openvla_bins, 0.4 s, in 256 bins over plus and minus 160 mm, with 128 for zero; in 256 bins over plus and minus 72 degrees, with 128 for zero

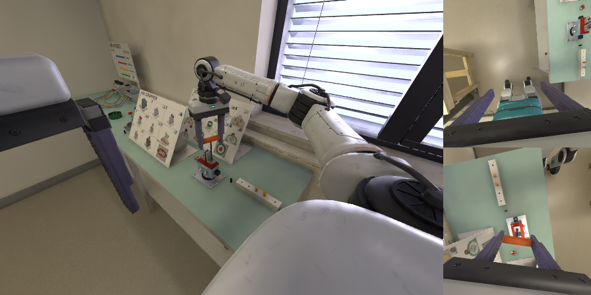R -41 -18 633, 0 82 58, -88 28 -39, 71. L -163 99 169, 0 82 58, 64 -44 63, 128. Base. Head -50 35. Camera 542, 0 -82 -57

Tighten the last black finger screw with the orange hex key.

128 128 128 128 161 151 122 128 128 128 128 128 128 255 128 128 128 128 128
